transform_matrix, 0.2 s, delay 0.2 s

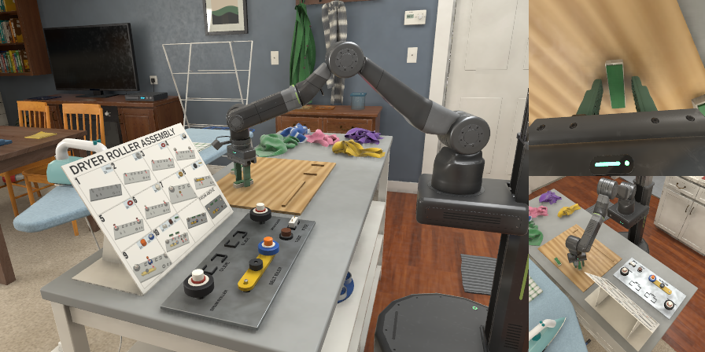R 731 175 26, 0 0 -100, 84 -54 0, 40. Base. Camera 183 1329 484, 36 -88 -33, -93 -36 -4
matrix: 0.541 0.841 -0.003 0.731 0.841 -0.541 0.000 0.175 -0.001 -0.003 -1.000 0.026; gripper: 0.040
base: 0.000 0.000 0.000

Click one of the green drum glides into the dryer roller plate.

matrix: 0.541 0.841 -0.002 0.731 0.841 -0.541 0.001 0.175 0.000 -0.002 -1.000 0.026; gripper: 0.000
